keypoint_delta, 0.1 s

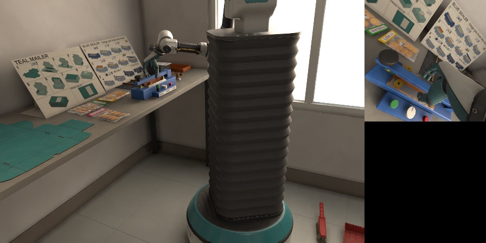R -187 397 1638, 3 100 0, -86 2 51, 42, tips 15 18 124, 24 75 125, 6 75 125, -10 40 66, -21 39 59. Base. Camera 1277, -2 38 92, 100 5 0

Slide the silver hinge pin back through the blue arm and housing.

R500485500504500498496500502t500500500i500500500m500500500r500499500l500500500 B500500500
